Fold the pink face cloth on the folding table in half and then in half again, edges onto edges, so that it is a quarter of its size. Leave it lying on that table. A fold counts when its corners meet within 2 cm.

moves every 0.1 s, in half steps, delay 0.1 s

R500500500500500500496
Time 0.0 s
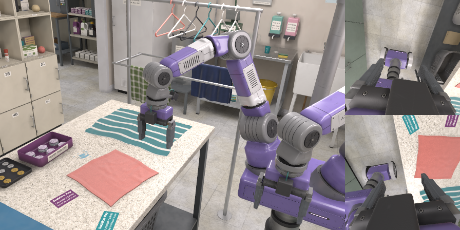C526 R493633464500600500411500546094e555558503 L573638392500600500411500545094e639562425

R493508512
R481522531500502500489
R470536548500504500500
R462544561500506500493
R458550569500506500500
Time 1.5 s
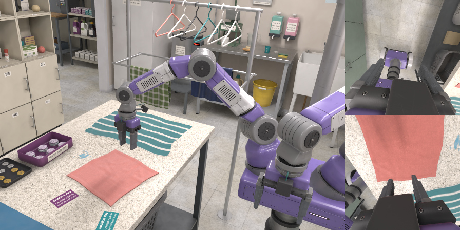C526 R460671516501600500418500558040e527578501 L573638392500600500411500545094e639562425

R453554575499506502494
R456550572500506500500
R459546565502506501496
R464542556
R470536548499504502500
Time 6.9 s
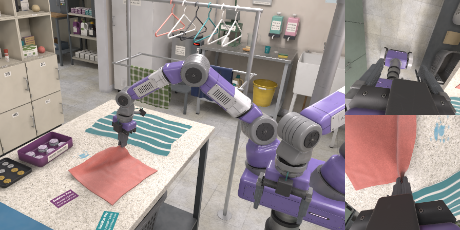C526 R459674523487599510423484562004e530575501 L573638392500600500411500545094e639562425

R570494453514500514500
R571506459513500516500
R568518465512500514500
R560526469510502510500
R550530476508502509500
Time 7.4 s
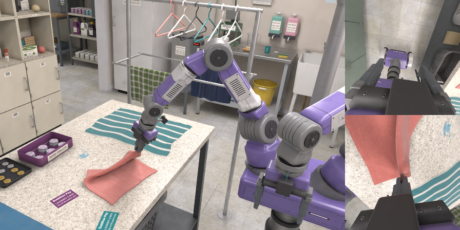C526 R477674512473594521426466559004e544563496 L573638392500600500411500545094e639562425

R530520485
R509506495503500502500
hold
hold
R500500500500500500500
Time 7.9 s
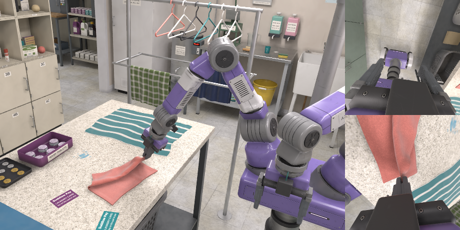C526 R483678509470592524428462558004e544563491 L573638392500600500411500545094e639562425

R500500500
hold
hold
R507518498503496502500
R515536494505492507500
R516540492505492507500
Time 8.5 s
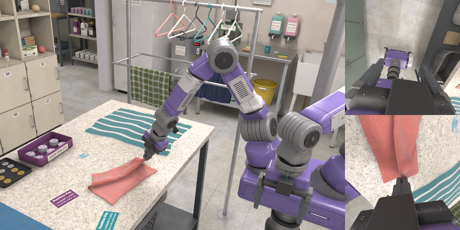C526 R485683509467591525427459554004e543565485 L573638392500600500411500545094e639562425

R512534494503494505500
R510532497
R507526498
R504516498
R502504501500498500500
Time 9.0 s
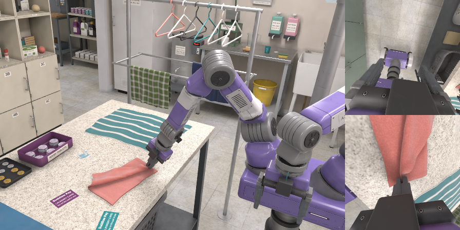C526 R487689508465590525427457553004e539571473 L573638392500600500411500545094e639562425

R500500500
hold
hold
hold
hold
R498500499
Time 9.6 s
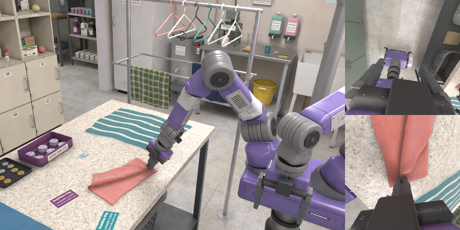C526 R487689508465590525426457552004e539571473 L573638392500600500411500545094e639562425

hold
hold
hold
R500500500500500500520
hold
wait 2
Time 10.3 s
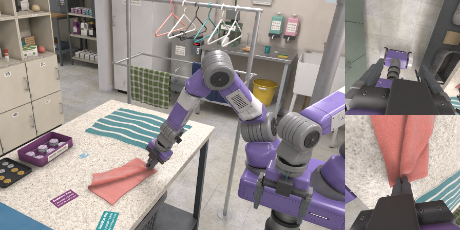C526 R486689508465590525426457552024e539571473 L573638392500600500411500545094e639562425

hold
hold
R504488498497502498506
R508464493491506493500
R493450492486510489500e531452622
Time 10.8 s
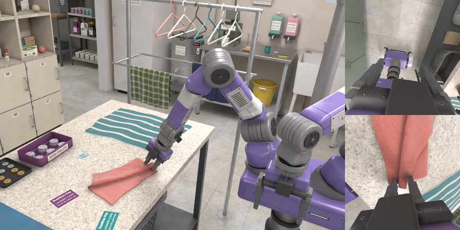C526 R487686507468592523426460555030e541567481 L573638392500600500411500545094e639562425

R466452491484512488500e514476605
R443460485483514486500e495500565
R421472478481516488500
R407484470480516490500
R401494468480516490500
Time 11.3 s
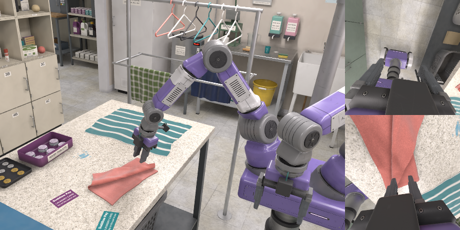C526 R471676502481597511431478570030e537568496 L573638392500600500411500545094e639562425

R399500466480516490503
R399502464482514491500
R402504463485514493500
R409504467487514494500
R417504470490512497500
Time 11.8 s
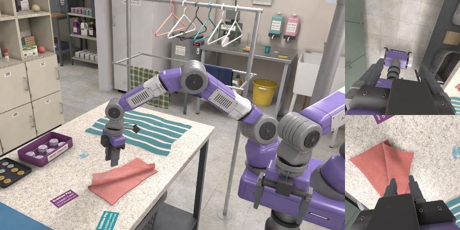C526 R445677492491600498441496581033e519589492 L573638392500600500411500545094e639562425

R427504473494510498500
R443504475496506499500
R467502487497504500500
hold
hold
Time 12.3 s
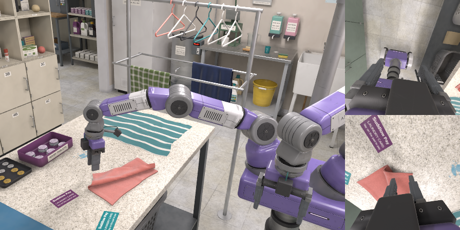C526 R433678488493600495445500584033e511606491 L573638392500600500411500545094e639562425

hold
R496518499499500502500
R496536499498502503500
R496546502
R496542502
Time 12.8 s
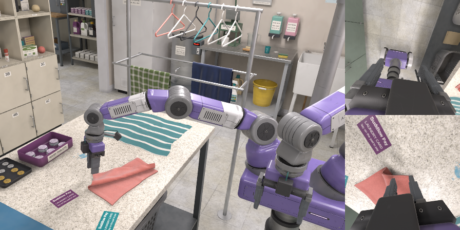C526 R432685488491599494446501584033e511608491 L573638392500600500411500545094e639562425

R497540500
R500534500
R500524500500500503500
R500518500
hold
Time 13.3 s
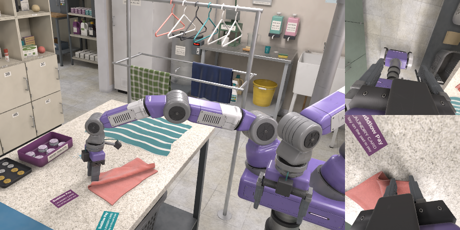C526 R432691488490599494446500584033e510612491 L574638392500600500411500545094e639562425

R500508500
hold
R500508500500500500490
R500508500500500500490
R500508500501500498490
hold
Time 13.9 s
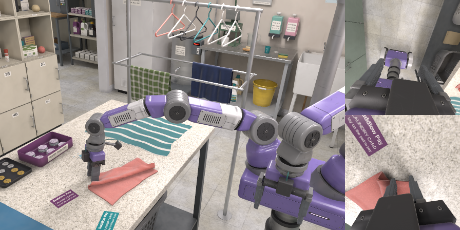C526 R432692488490599493446500584028e510612491 L574638392500600500411500545094e639562425

R502506501500500500490
R502506501500500500490
R502506501500500500491
R500506500500500500493
hold
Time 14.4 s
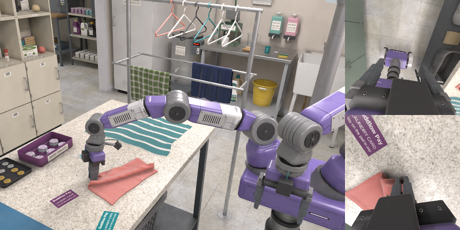C526 R432692488490599493446500584006e510612491 L573638392500600500411500545094e639562425

hold
hold
hold
R500506500501500498490
hold
hold
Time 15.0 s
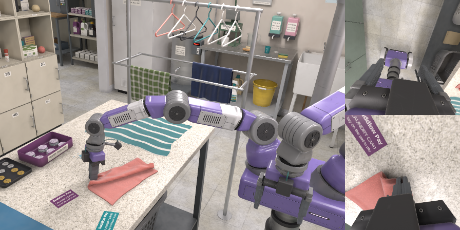C526 R432692488490599494446500584004e510612491 L574638392500600500411500545094e639562425

hold
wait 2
R505484497502500501500
R512464491504500501500
R521446483510500503500
R529440472515500504500
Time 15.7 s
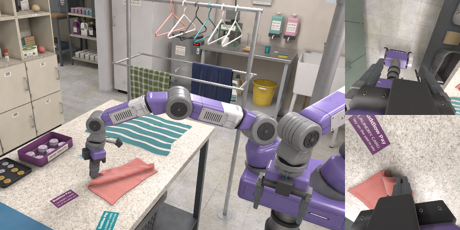C526 R435683485488599499446495584004e512604489 L573638392500600500411500545094e639562425

R537444460522502507500
R542456449528502507500
R544476441532502508500
R543496439532502508500
R536516444527502508500
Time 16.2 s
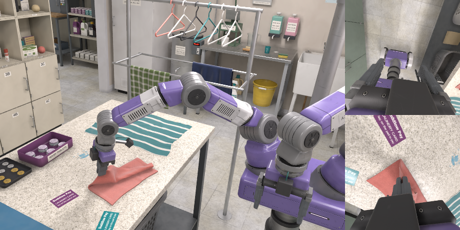C526 R446676472481596521449472581004e524589472 L573638392500600500411500545094e639562425

R526526454522502507500
R514520476515500504500
R505508491
hold
R500500500
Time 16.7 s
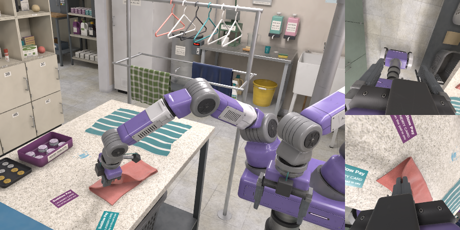C526 R449680466478592532450462578004e527591463 L573638392500600500411500545094e639562425

hold
hold
hold
R500502503
hold
R500500500
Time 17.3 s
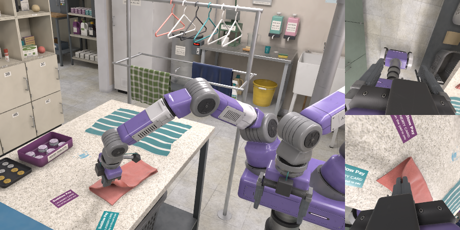C526 R449680467478592532450462578004e526591463 L573638392500600500411500545094e639562425

hold
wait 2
R503520490504500501500
R505540481510502503500
R505546481
R503538487506500502500
